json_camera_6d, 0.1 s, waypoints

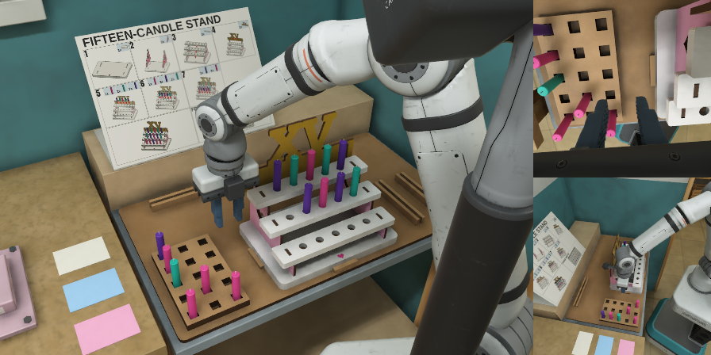R -73 75 970, 0 79 61, 88 -29 38, 29. Base. Camera 1609, 1 -79 -61
{"arm": {"position": [-0.073, 0.075, 0.970], "rotation": [-0.479, -0.542, 0.691, 0.878, -0.291, 0.380], "gripper": 0.029}, "base": [0.000, 0.000, 0.000]}

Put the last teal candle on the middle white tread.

{"arm": {"position": [-0.154, 0.130, 0.962], "rotation": [-0.484, -0.542, 0.687, 0.875, -0.283, 0.393], "gripper": 0.029}, "base": [0.000, 0.000, 0.000]}
